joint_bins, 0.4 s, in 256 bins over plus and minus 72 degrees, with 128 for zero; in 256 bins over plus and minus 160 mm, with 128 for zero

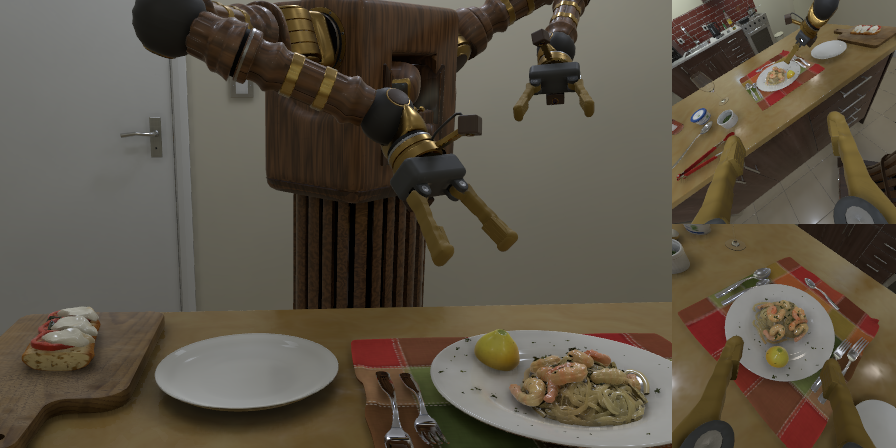R joints 111 75 46 122 27 52 88, 506 -397 142, 73 -15 -67, -20 -98 0, 94. L joints 141 47 31 141 -26 10 123, 382 69 275, 37 -79 -49, -92 -37 -9, 100. Torso joints 527. Camera 908 -1105 339, -64 74 -21, 75 66 0

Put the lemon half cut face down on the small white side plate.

108 115 130 109 111 118 147 170 128 128 128 128 128 128 128 255 128
